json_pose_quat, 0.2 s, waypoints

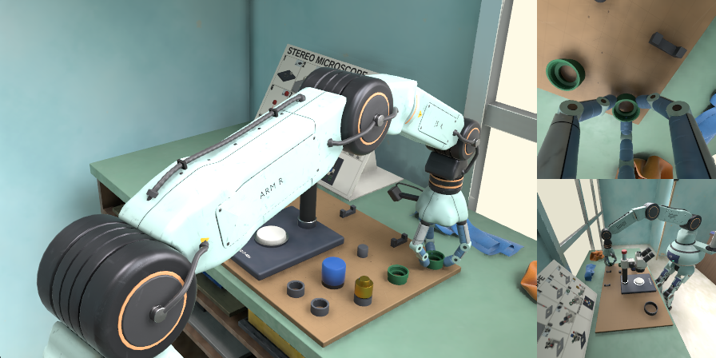R 653 -119 34, 0 0 -100, 92 -40 0, 31, tips 0 -24 145, 20 12 145, -21 12 145. Base. Camera -373 -405 701, 75 49 -44, 55 -84 1
{"arm": {"position": [0.653, -0.119, 0.034], "rotation": [0.000, -0.836, -0.548, -0.001], "gripper": 0.031, "thumb": [0.000, -0.024, 0.145], "index": [0.020, 0.012, 0.145], "middle": [-0.021, 0.012, 0.145]}, "base": [0.000, 0.000, 0.000]}

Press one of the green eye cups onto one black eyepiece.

{"arm": {"position": [0.653, -0.119, 0.048], "gripper": 0.017, "thumb": [0.000, -0.002, 0.133], "index": [-0.008, -0.004, 0.126], "middle": [0.008, -0.004, 0.126]}}
